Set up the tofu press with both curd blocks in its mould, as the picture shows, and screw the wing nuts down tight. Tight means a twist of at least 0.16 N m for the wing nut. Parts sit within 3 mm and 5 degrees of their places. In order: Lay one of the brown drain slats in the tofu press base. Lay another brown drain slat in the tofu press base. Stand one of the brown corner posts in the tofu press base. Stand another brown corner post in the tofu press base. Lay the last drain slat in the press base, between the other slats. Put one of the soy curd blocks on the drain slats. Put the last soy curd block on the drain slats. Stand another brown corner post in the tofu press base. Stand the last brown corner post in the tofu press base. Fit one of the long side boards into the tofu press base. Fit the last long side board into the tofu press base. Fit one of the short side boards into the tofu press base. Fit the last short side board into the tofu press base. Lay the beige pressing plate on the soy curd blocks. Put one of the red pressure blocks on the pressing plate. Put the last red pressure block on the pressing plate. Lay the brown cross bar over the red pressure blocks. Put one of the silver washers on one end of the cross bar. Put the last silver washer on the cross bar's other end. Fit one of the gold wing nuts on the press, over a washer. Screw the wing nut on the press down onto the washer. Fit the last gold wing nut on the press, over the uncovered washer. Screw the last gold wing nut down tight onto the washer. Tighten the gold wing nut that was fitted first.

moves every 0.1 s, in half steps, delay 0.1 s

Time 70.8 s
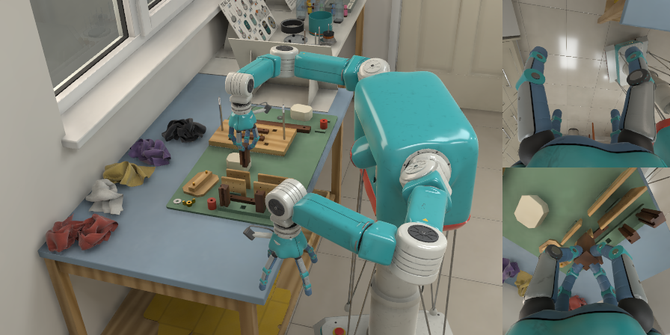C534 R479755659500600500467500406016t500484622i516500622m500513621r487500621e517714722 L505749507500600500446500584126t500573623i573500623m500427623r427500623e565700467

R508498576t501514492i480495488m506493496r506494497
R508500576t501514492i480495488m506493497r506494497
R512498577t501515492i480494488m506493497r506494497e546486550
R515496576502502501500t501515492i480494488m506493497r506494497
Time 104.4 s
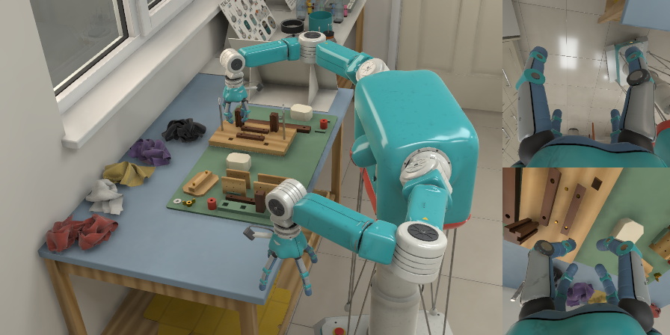C534 R471767716500600499435499424044t500471623i529500623m500529623r472500623e537716743 L505749507500600500446500584126t500573623i573500623m500427623r427500623e565700466

R497496431500524500500
R499498438503522499500
R500498450503518499500
R501498463500514500500
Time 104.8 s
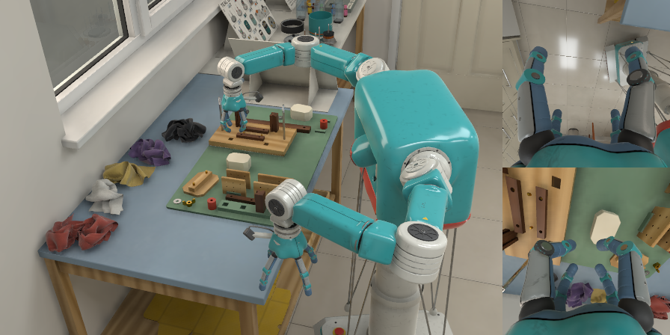C534 R470767701500600500422500437044t500471623i529500623m500529623r472500623e531717739 L505749507500600500446500584126t500573623i573500623m500427623r427500623e565700466

R500496476500510500500
R500496489500504500500
hold
hold
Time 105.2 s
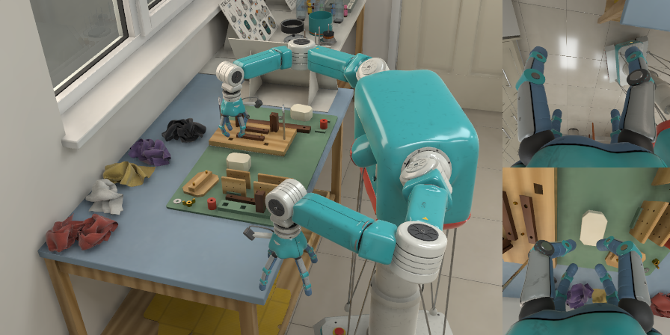C534 R470767697500600501419500442044t500471623i529500623m500529623r472500623e530718737 L505749507500600500446500584126t500573623i573500623m500427623r427500623e565700466

hold
R502496490500506500500t500491500i509500500m500509500r491500500
R504496476500512500500t500482500i518500500m500517500r482500500
R504498460500520500500t500476500i525500500m500524500r475500500
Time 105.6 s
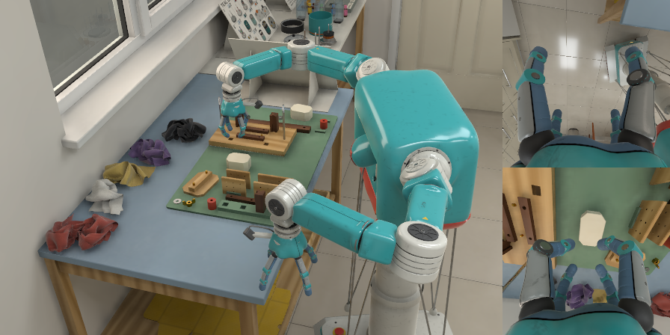C534 R470767695500600500416500445059t500463623i535500623m500536623r465500623e529718736 L505749507500600500446500584126t500573623i573500623m500427623r427500623e565700466

R504498450500526500500t500475500i528500500m500527500r472500500
R506500437499530502500t500473500i528500500m500528500r472500499
R506500431499534502500t500479500i520500500m500520500r479500499
R504498430500534500500t500489500i512500499m500512499
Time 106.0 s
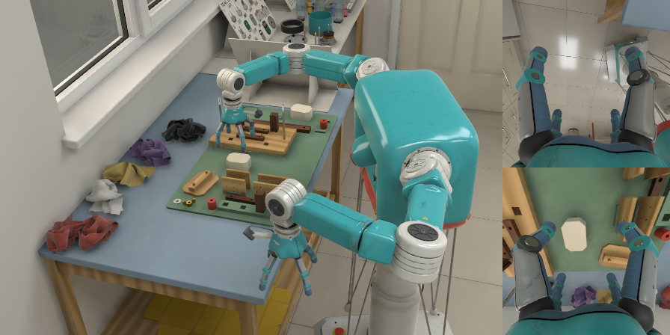C534 R471768682500600500406500465124t500431624i569500624m500568624r432500624e524721731 L505749507500600500446500584126t500573623i573500623m500427623r427500623e565700466

R504498432500534500500e468502462
R506498431500534500500
R508498427500534500500
R508498427499536502500
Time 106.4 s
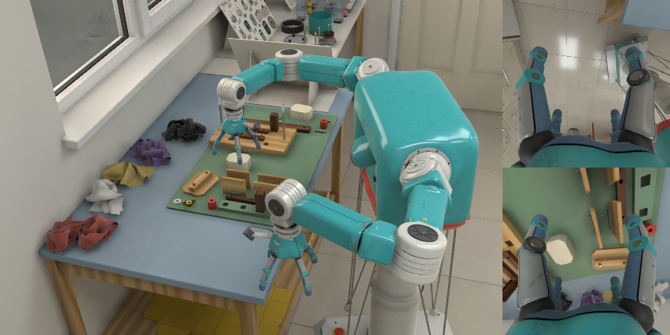C534 R472768666500600501400500490126t500428624i573500623m500572623r427500623e517722722 L505749507500600500446500584126t500573623i573500623m500427623r427500623e565700467

R509498430499536502500
R508498432500534500500
R506498435500534500500
R506504441500532500500
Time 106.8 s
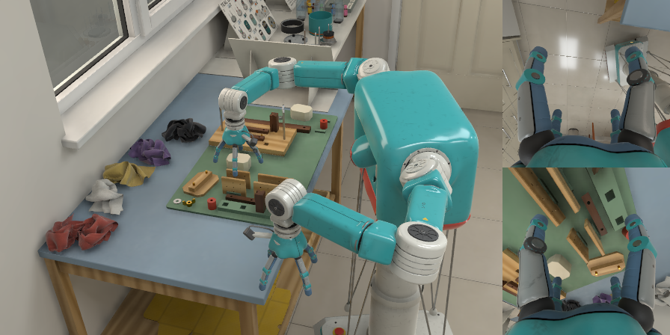C534 R473769651500600501401500517126t500428624i573500623m500572623r427500623e512724712 L505749507500600500446500584126t500573623i573500623m500427623r427500623e565700467

R507512453499528502500
R505518474499522502500
R501520492500516500500
R500518500
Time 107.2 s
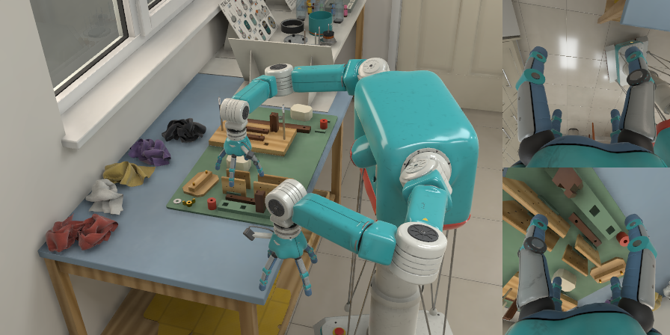C534 R473773645500600501406499534126t500428624i573500623m500572623r427500623e510727707 L505749507500600500446500584126t500573623i573500623m500427623r427500623e565700467

R501514498
R503510499
R502508501
R502506501
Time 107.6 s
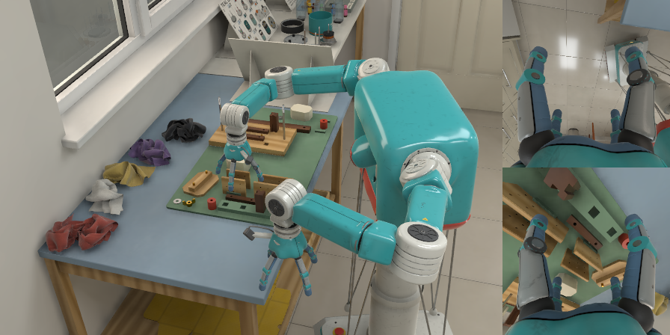C534 R473776644500600501406499534126t500428624i573500623m500572623r427500623e510728706 L505749507500600500446500584126t500573623i573500623m500427623r427500623e565700467

R500504500
hold
R502498501
R502498501
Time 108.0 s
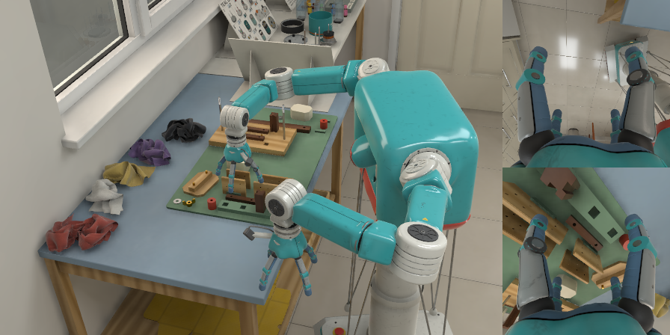C534 R473777644500600501406499534126t500428624i573500623m500572623r427500623e510729706 L505749507500600500446500584126t500573623i573500623m500427623r427500623e565700467

hold
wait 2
Ri508500496r492500496
hold
Ri508500496r492500496
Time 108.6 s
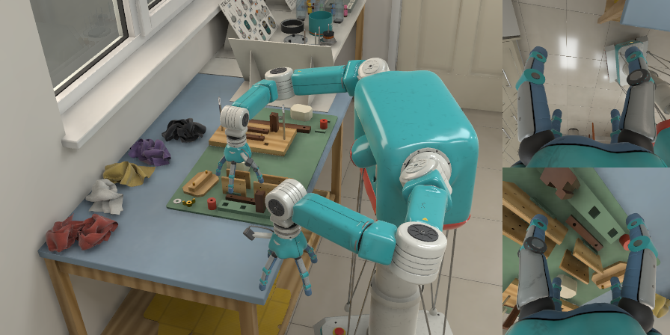C534 R473777644500600501406499534126t500428624i577500621m500572623r422500621e510729706 L505749507500600500446500584126t500573623i573500623m500427623r427500623e565700467

Ri508500496r492500496
Ri508500495r492500495
Ri508500495r492500495
Ri508500495r493500496
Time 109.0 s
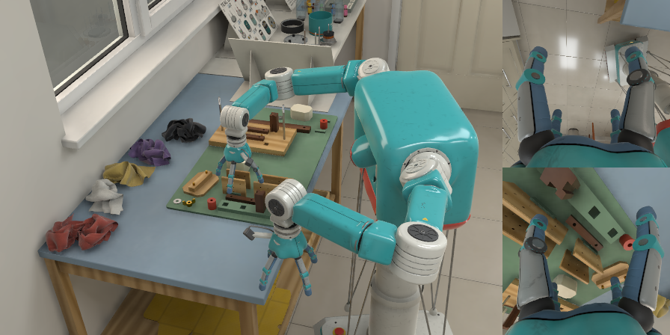C534 R473777644500600501406499534126t500428624i586500616m500572623r413500616e510729706 L505749507500600500446500584126t500573623i573500623m500427623r427500623e565700467

Ri507500495r493500495
Ri505500496r497500497
Ri503500498r497500498
hold
